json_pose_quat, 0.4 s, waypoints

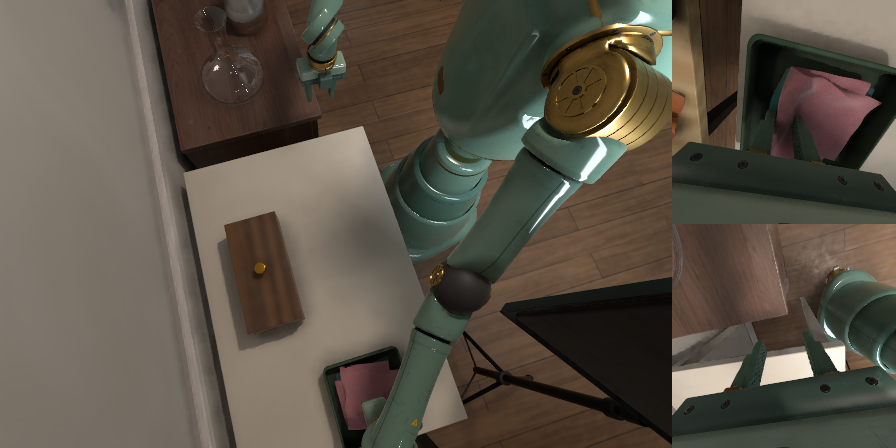R 413 -83 908, 6 2 -100, -94 -32 -7, 50. L 254 698 861, 0 0 -100, 31 -95 0, 23. Base. Camera 351 517 1738, 1 -28 -96, -100 -4 0
{"right": {"position": [0.413, -0.083, 0.908], "rotation": [0.027, -0.813, 0.582, -0.020], "gripper": 0.050}, "left": {"position": [0.254, 0.698, 0.861], "rotation": [0.001, 0.988, 0.157, 0.002], "gripper": 0.023}, "base": [0.000, 0.000, 0.000]}

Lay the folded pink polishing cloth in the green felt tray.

{"left": {"position": [0.250, 0.711, 0.860]}}
